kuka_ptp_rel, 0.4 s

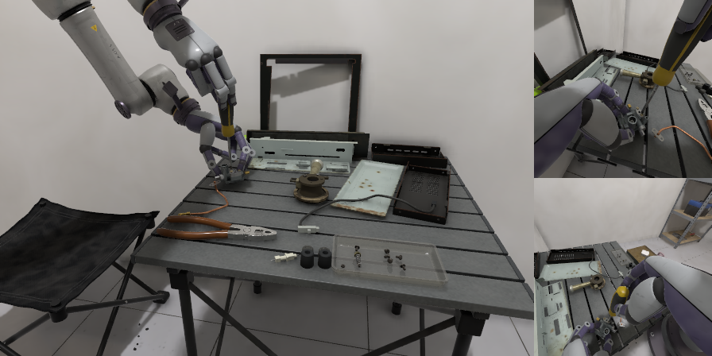R joints -29 87 47 124 -80 -10, 565 24 188, 41 -4 -91, -27 -96 -7, 16, tips 14 35 136, 24 69 138, 5 65 137, -11 28 71. L joints 17 95 62 -112 -35 83, 602 62 23, -30 -55 -78, -88 48 0, 30, tips 17 -29 136, 24 -73 137, 6 -79 137, -11 -28 70. Camera 145 -487 320, 66 63 -40, 69 -72 -1

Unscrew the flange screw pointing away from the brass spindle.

R: PTP_REL {A1 0.22, A2 0.62, A3 -0.30, A4 -0.18, A5 0.30, A6 0.17}
R: GRIP(0.9)
L: PTP_REL {A1 0.01, A2 0.04, A3 -0.09, A4 -0.08, A5 -0.03, A6 0.09}
L: GRIP(15.3)
L: SET_middle({middle_x 0.0, middle_y 1.0, middle_z 0.0})
